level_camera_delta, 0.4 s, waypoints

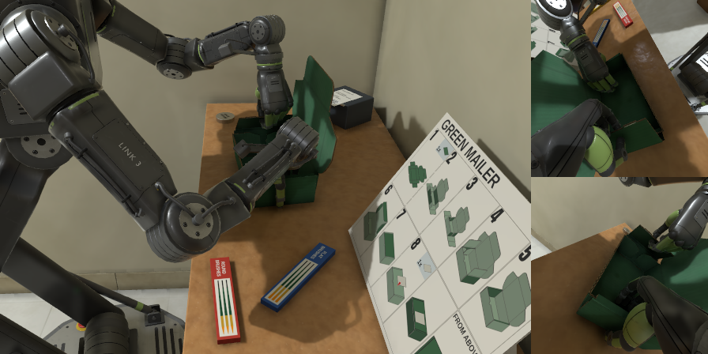R 36 606 921, 0 100 4, -14 -4 99, 50, tips 15 9 124, 20 71 124, 4 76 124, -12 72 122, -27 73 109. L 4 521 1094, -14 92 37, -33 -39 86, 0, tips 15 -32 109, 20 -47 107, 7 -45 63, -10 -42 56, -22 -41 51. Base. Camera 1422, 1 52 85, 100 -2 0

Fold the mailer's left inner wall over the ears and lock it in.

R498512498499499500498t500505500i500505501m500500501r500500500l500500500 L501503503493500499500t504485488i505517482m500500500r500500500l500500500 B500500500
